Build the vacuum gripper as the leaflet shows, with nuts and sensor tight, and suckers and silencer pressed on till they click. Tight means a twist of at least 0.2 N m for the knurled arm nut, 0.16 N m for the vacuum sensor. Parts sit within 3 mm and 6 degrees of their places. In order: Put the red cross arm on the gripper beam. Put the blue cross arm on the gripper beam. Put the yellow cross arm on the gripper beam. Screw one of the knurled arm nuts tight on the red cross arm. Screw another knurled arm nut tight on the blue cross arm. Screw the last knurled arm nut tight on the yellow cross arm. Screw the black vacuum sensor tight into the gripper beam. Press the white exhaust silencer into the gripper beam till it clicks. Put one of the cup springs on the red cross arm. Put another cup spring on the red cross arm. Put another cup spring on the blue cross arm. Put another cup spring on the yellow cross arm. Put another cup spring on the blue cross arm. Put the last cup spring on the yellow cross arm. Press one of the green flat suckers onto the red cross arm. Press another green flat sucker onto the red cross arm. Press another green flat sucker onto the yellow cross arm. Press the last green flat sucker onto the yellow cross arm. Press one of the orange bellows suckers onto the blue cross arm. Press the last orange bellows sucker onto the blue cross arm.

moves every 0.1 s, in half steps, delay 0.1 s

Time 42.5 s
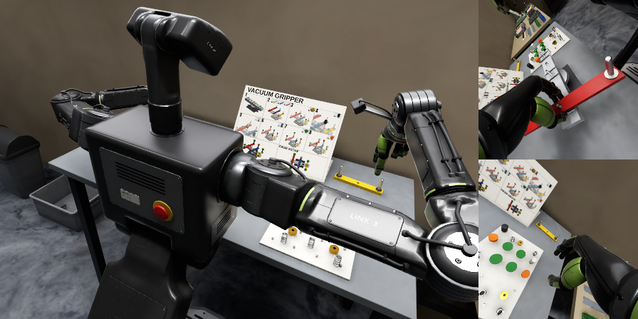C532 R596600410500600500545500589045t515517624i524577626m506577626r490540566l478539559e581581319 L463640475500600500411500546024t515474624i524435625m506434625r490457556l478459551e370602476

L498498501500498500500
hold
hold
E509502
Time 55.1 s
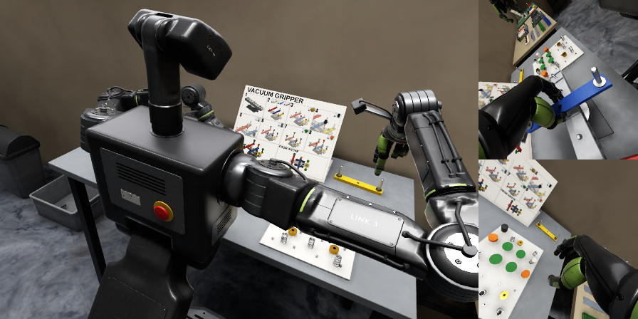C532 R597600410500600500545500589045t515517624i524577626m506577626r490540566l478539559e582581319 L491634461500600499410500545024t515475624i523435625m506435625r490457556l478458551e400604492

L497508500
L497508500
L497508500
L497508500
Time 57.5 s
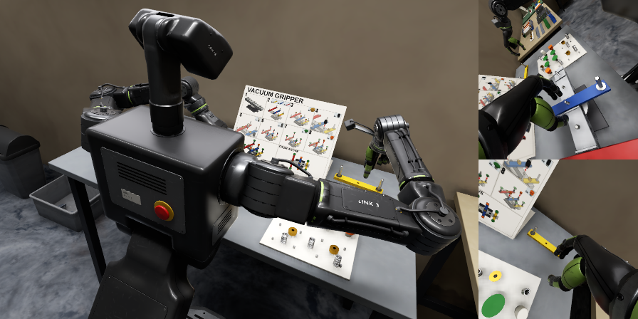C532 R615633455500600499550501587045t515517624i524577626m506577626r490540566l478539559e597601360 L484626465500600500406500533042t515482624i523424625m506424625r490460563l478461559e391599489

R531556583502504499500e495540583 L435472531500464500500r500500502
R531560583502504499500e490534587 L432474534500462500500r500500502
R531560580 L429476533500462500500r500500502l501500500
R530558573502504496500 L428474535500462500500
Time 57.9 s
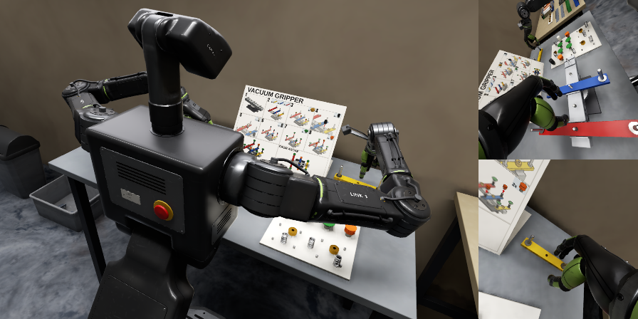C532 R622647473499600499552501586045t515517624i524577626m506577626r490540566l478539559e595608378 L470621472500600500400500505042t515481624i523424625m506424625r490460565l478461559e373594480

R520550551 L429474533500462500500
R511536527 L428474532500464500500
R507518509502500499500 L428474532500464500500
L431474532498462501500
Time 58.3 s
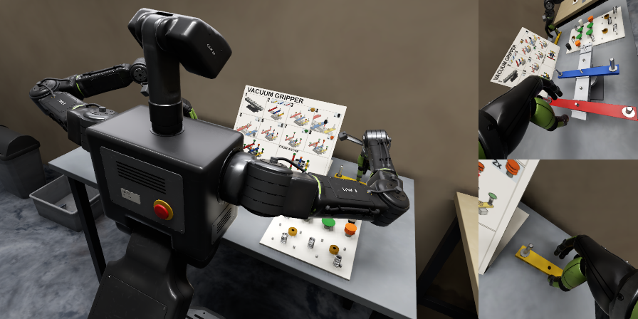C532 R625655481500600499553500585045t515517624i524577626m506577626r490540566l478539559e592612386 L454616480501600500403501478042t515481624i523424625m506424625r490460566l479461559e359590465

L431474532500462503500
L429474533501462502500
L431476535500462500500
L431476535500462500500
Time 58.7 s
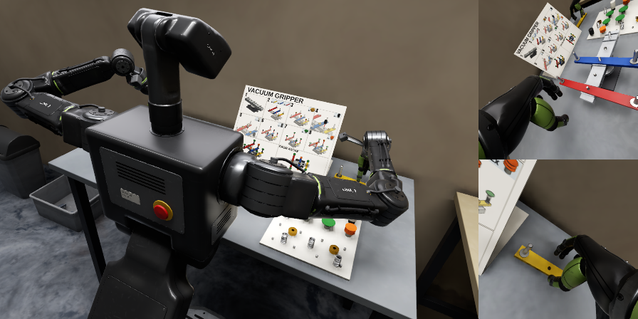C532 R625655481500600500553500585045t515517624i524577626m506577626r490540566l478539559e592612387 L439610487501600500413501450042t515481624i523424625m506424625r490460566l479461559e350587452

L431474532500464500500
L431472532501464502500e483500463
L429472533501462502500
L429474533500462500500
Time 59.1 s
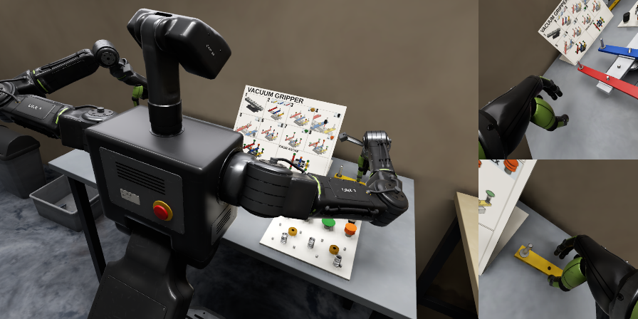C532 R625655481500600500553500585045t515517624i524577626m506577626r490540566l478539559e592612387 L424605495501600500430501428042t515481624i523424625m506424625r490460566l479461559e346586443

L429476533500462500500
L433478531500464503500
L446480525500470503500
L463484517500480500500
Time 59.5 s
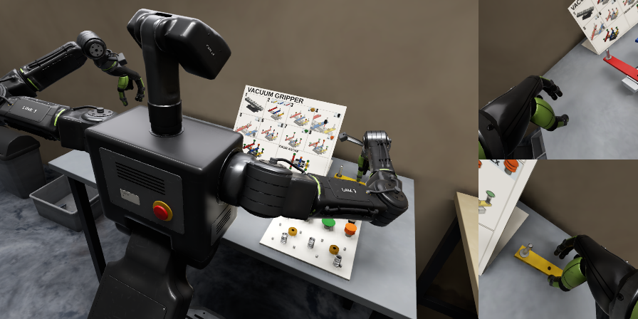C532 R625655481501600500553500585045t515517624i524577626m506577626r490540566l478539559e592612387 L410600502501600500451500413042t515481624i523424625m506424625r490460566l479461559e345585438

L481490508500490500500
L494496499501496502500
L500498497
hold
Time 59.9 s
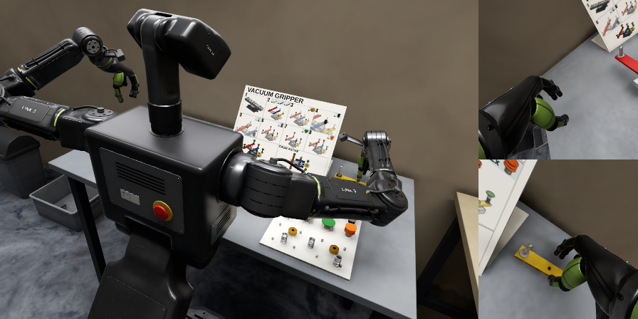C532 R625655481501600500553500585045t515517624i524577626m506577626r490540566l478539559e592612387 L408600503500600500456500410042t515481624i523424625m506424625r490460566l479461559e345585438

hold
hold
L502498496
hold
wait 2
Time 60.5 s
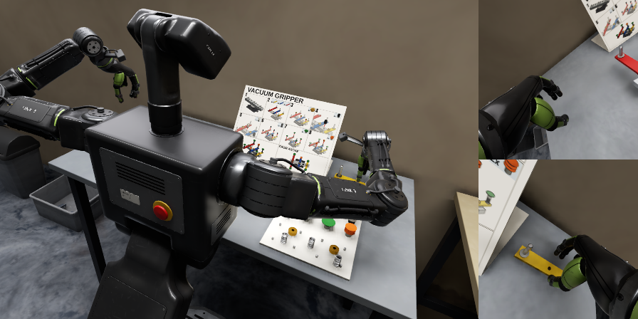C532 R625655481501600500553500585045t515517624i524577626m506577626r490540566l478539559e592612387 L408599503500600500456500410042t515481624i523424625m506424625r490460566l479461559e345585438

R502514496
R502532496
R500538497
R500532500
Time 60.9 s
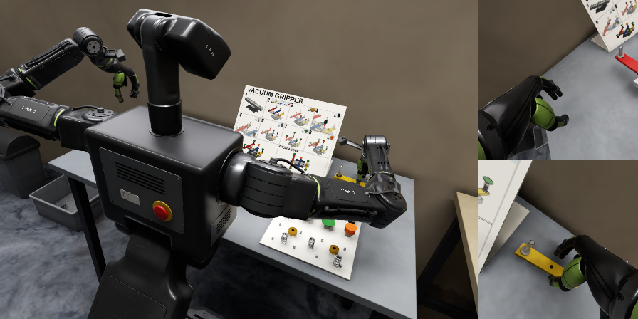C532 R626661480500600500553500585045t515517624i524577626m506577626r490540566l478539559e592614387 L408599503500600500455500410042t515481624i523424625m506424625r490460566l479461559e345585438

R500520497
R500508497500502500500
hold
hold
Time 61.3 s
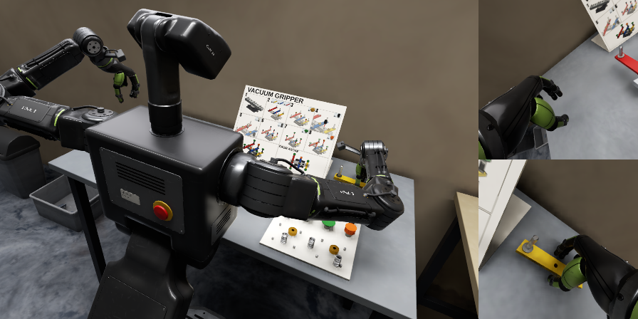C532 R626664480500600500554500584045t515517624i524577626m506577626r490540566l478539559e591616387 L408599503500600500455500410042t515481624i523424625m506424625r490460566l479461559e345585438

Rt500505501i500495500m500495500
Rt501506499i500497499m500497499
Rt500504500i500496500m500496500
Rt501507499i499496499m500496499r500500499
Rt500498500i500501500m500500501r499500500
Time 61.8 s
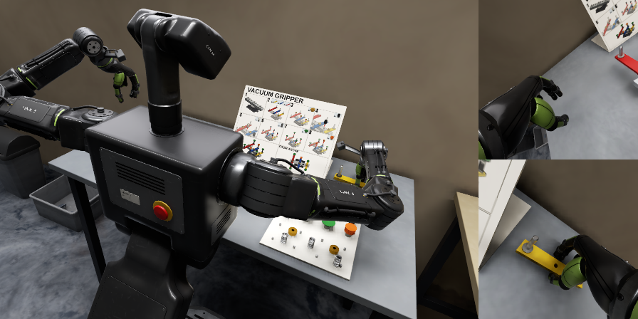C532 R626664480500600500554500584036t515522624i524573625m506573625r490540566l478539559e591616387 L408599503500600500456500410042t515481624i523424625m506424625r490460566l479461559e345585438

Rt500507499i500496499m500496499r500500499l501500499
Rt500498500i500497500m500496500r500500501l501500500
Rm500495500
Rt500496501i500497501m500496501l500500501
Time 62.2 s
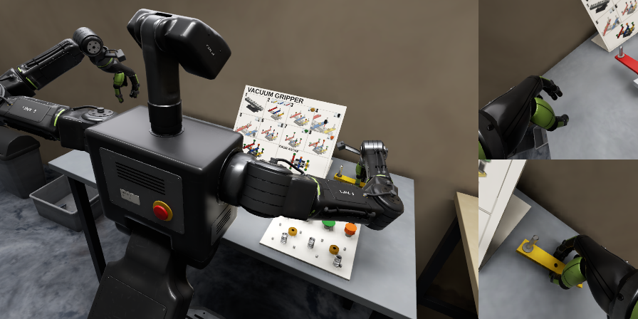C532 R626664480500600500554500584030t515524624i524569625m506569625r490540566l479539559e591616387 L408599503500600500455500410042t515481624i523424625m506424625r490460566l479461559e345585438

Ri500497501m500501500
Ri500496500
Ri500494500
Rt500506499i500497499m500496499r500500499
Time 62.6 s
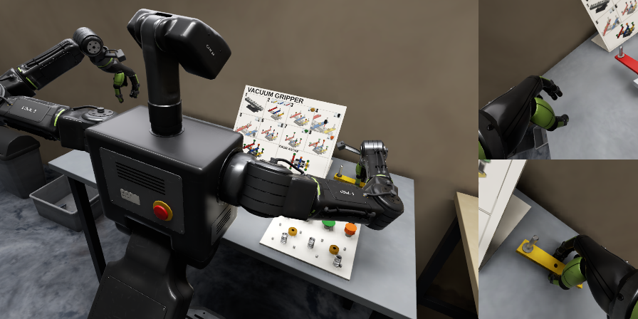C532 R626664481500600500554500584032t515521625i524566626m506569625r490540566l479539560e591616387 L408600503500600500455500410042t515481624i523424625m506424625r490460566l479461559e345585438

Rt501514497i499495498m500492498r500500497l500500498
Rt502522495i499492497m500489497l501500497
Rt502521495i498490497m500491497r500500497
Ri499489497m499491497r500500497l501501497
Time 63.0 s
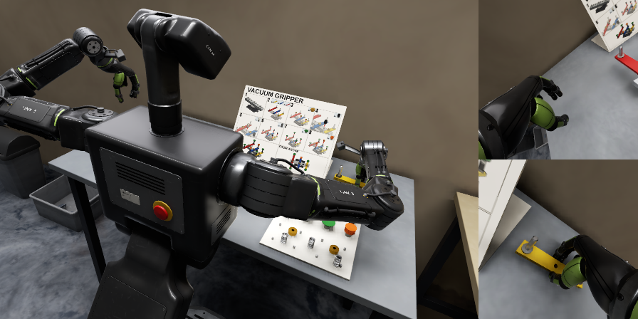C532 R626664480500600500554500584025t515525624i524565625m507565625r490540564l479539557e591616387 L408599503500600500455500410042t515481624i523424625m506424625r490460566l479461559e345585438

Ri498488497m499490497r500500497
Rr500500497l500500498
Rt502520494r500500497l500500498
hold
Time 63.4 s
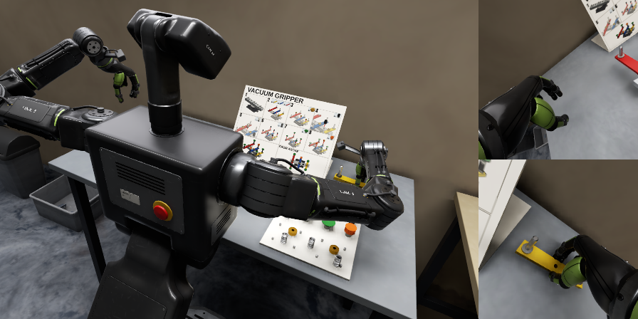C532 R626664481500600500554500584025t515525624i523564625m506564625r490540560l479540555e591616387 L408600503500600500456500410042t515481624i523424625m506424625r490460566l479461559e345585438

R500494497r500501497l500501498
R500470497
R500438497
R500408497t501520494i499489496r499501499l500501498
